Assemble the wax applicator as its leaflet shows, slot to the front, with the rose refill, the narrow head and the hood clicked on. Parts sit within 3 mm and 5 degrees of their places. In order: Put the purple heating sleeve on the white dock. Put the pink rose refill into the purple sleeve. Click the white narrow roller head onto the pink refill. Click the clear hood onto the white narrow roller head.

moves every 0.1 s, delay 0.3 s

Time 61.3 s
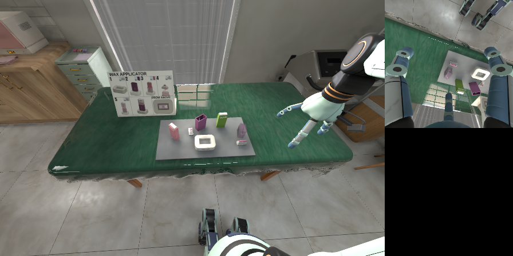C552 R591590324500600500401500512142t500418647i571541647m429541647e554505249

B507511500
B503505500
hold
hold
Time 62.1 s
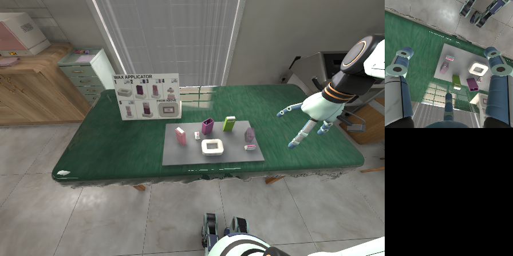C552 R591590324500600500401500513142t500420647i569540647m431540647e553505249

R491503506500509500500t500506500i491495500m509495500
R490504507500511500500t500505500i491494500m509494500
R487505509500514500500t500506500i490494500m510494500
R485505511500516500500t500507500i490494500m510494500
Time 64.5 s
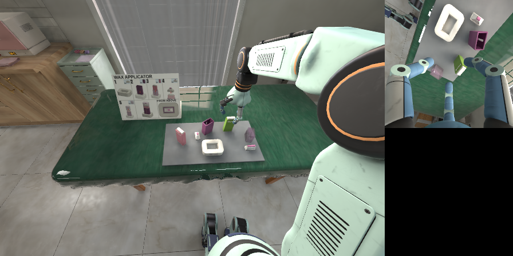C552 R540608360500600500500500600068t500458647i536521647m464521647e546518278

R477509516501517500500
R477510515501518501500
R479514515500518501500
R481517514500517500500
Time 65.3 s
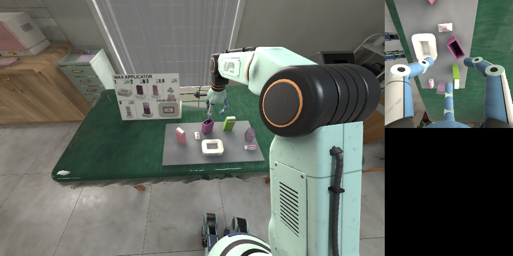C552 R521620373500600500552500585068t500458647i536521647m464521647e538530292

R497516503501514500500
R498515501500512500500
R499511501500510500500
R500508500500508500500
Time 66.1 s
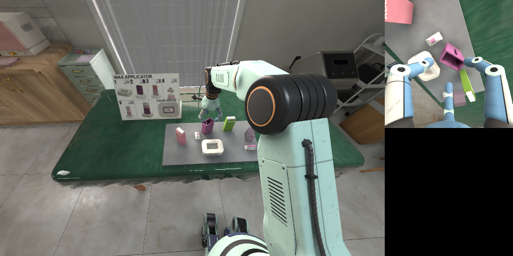C552 R518632375500600500579500561068t500458647i536521647m464521647e536536297

hold
R500502500
R500505500
R500509500500501500500
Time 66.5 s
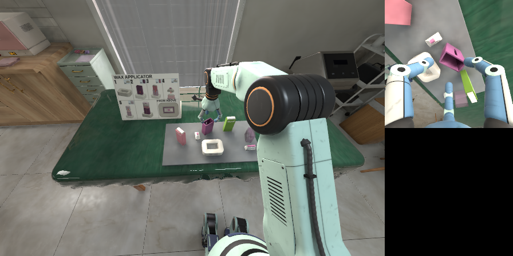C552 R518632375500600500580500560068t500458647i536521647m464521647e536536297

R499511500
R499512501
R499513501501501500500
R499513501
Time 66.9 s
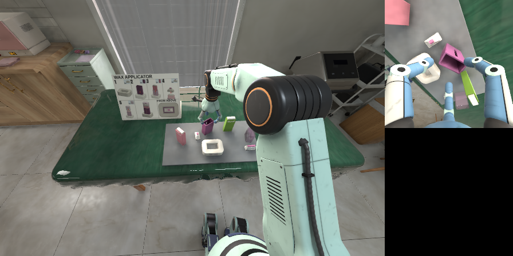C552 R517636375500600500581500559068t500458647i536521647m464521647e536537298

R499512501
R499510501
R500507500
R500503500
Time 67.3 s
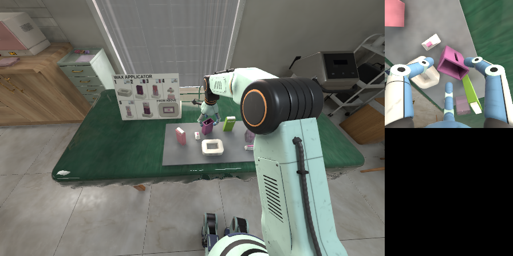C552 R517641376500600500581500559068t500458647i536521647m464521647e535540300

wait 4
Rt500505500i495497500m505497500
hold
Rt500505500
Rt500505500i495497500m505497500
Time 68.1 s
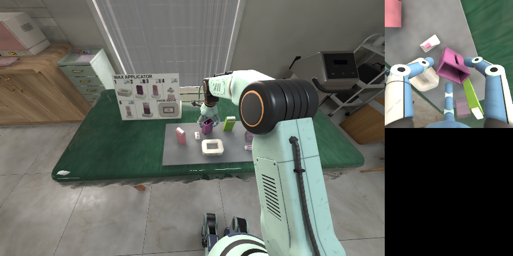C552 R517643376500600501581500559068t500458647i536521647m464521647e535540300

Rt500505500i495497500m505497500
Rt500505500i495497500m505497500
Rt500505500i495497500m505497500
Rt500505500i495497500m505497500
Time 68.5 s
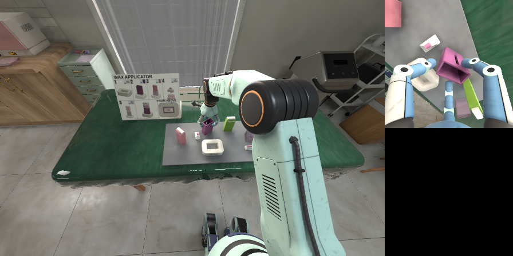C552 R517643376500600501581500559054t500465647i530518647m470518647e535540300

Rt500505500i495497500m505497500
Rt500503500i499499500m501499500
Rt500506498i491495497m508495497
Rt500512495i483491492m516491492
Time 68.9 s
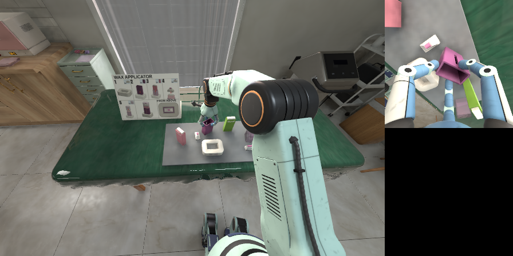C552 R517643376500600501581500559044t500470647i526515647m475515647e535540300

Rt500517493i477487489m522488489
Rt500513495i481490491m518491492
Rt500511496i484491493m515492493
Rt500512495i482490491m518491492
Rt500514494i480489490m520490490
Rt500515494i479489489m521490490
Ri479489490
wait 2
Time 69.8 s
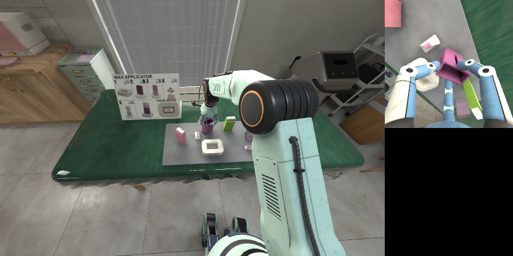C552 R517643376500600501581500559038t500473646i524513646m477513646e535540300

hold
R499499500
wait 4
R500499500
R500498500
R500497500
R500496501
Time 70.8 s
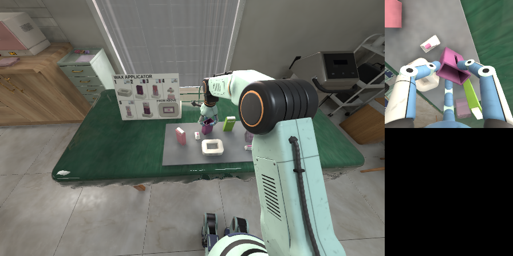C552 R517643376500600501581500559038t500473646i524513646m477513646e535540300

R500495501
R500494500
R500493499
R500492499
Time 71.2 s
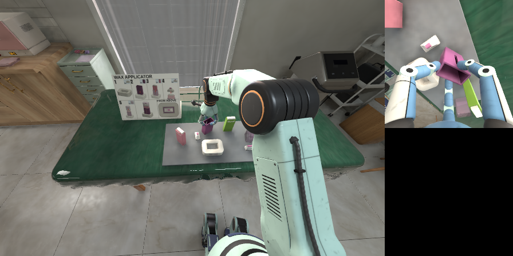C552 R517641376500600501581500559038t500473646i524513646m477513646e535540300

R500491499500498500500
R500491500500496500500
R500491500500494500500i478490490m522491490
R499491500500491500500
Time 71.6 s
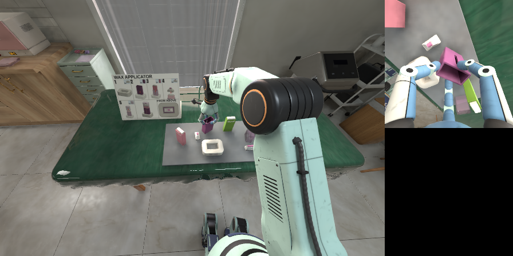C552 R517638376500600501580500560038t500473646i524513646m477513646e535538299

R499490500500488500500
R500489500500486500500
R500488499500485500500
R501488498500483500500
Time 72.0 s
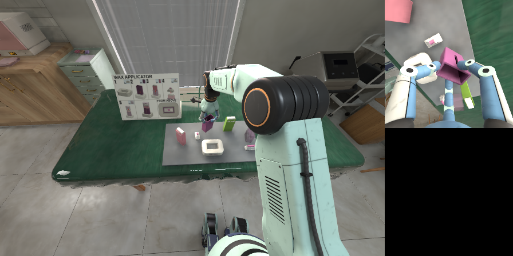C552 R516634376500600501571500570038t500473646i524514646m477513646e535537298

R501489497500482500500
R502490495499482500500
R502490494499482500500
R503491492500482500500
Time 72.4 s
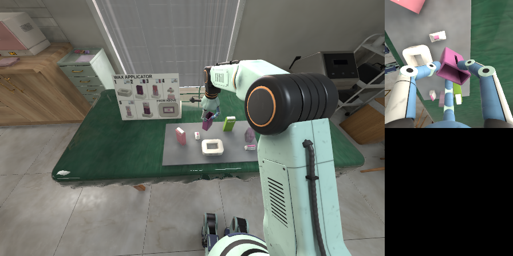C552 R517629375500600501552500586038t500473646i524514646m477513646e536535296

R503493491500481499500
R504495490500482499500
R504496490500482500500
R504497490500481500500
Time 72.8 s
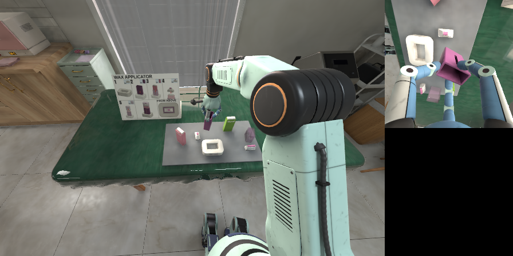C552 R518625372500600500525500597038t500473646i524514646m477513646e537531293

R504497489500482500500
R504498489500482500500
R504499489500482500500
R504500489499482500500
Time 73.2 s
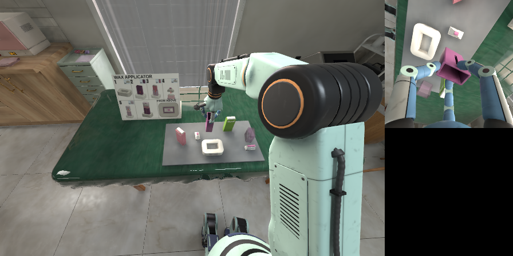C552 R520624367500600501497499600038t500473646i524514646m477514646e538527289

R504499489499482500500
R504499490500481500500t500514495i477491489m522491490
R503499489500482500500
R503500489500482500500
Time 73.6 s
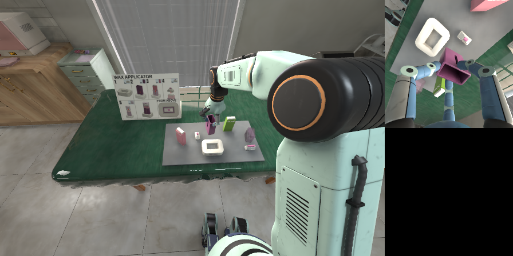C552 R522624362500600500469500595038t500473646i524514646m477514646e539524286

R503500489500482500500
R503499489500482500500
R503499488500481500500
R504499489500481500500
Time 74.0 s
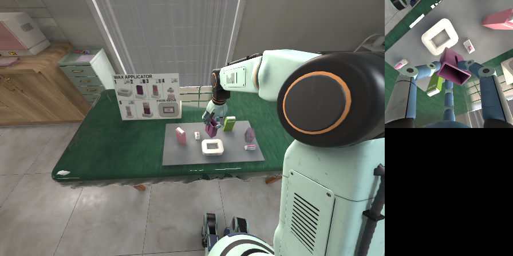C552 R523624357500600500444499583038t500474646i524514646m477514646e540521282

R504500489500482499500
R503502490500482499500
R503503490500482500500
R503504490499482500500t500513495m523492490
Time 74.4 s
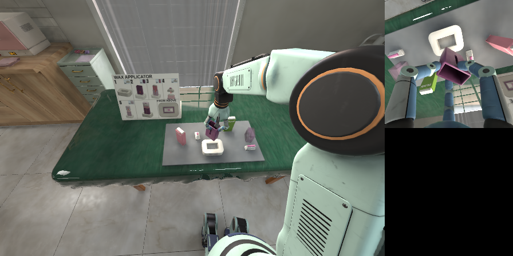C552 R525624352500600501422500563038t500474646i524514646m477514646e541518278

R503505491499482500500
R502506493500482500500
R502507494500482500500
R501506496500482500500
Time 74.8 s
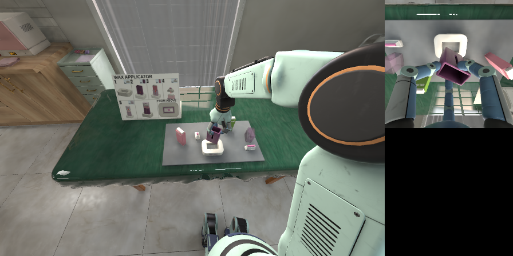C552 R526626348500600500408500539038t500474646i524514646m477514646e542517276

R501506497500484500500
R501506499500486500500
R501505500500488500500
R500505500500490500500
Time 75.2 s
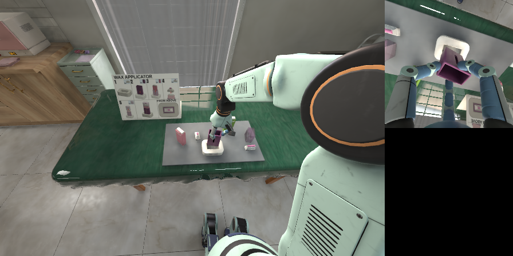C552 R527629346500600500401500513038t500474646i524514646m477514646e542517276

R500504500500492500500
R500503500500495500500
R500502500
R500501500500499500500
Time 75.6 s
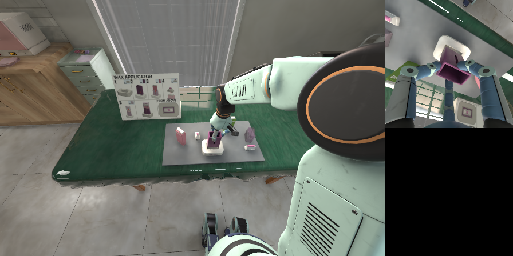C552 R527631346500600500400500497038t500474646i524514646m477514646e542518277

R500501500
hold
hold
hold
